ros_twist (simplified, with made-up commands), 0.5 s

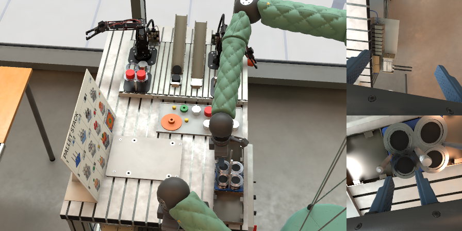R 599 66 69, -8 -1 -100, -11 99 0, 36. L 698 483 276, 0 0 -100, 0 100 0, 110. Base. Camera 565 1105 1601, 13 -61 -78, -98 -21 0

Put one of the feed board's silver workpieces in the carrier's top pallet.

right_twist: {linear: {x: 0.088, y: -0.218, z: 0.000}, angular: {x: 0.01, y: -0.03, z: 0.00}}
right_gripper: {position: 0.054}
left_twist: {linear: {x: 0.000, y: -0.002, z: 0.001}, angular: {x: 0.00, y: 0.00, z: 0.00}}
left_gripper: {position: 0.110}
cmd_vel: {linear: {x: 0.000, y: 0.000}, angular: {z: 0.000}}
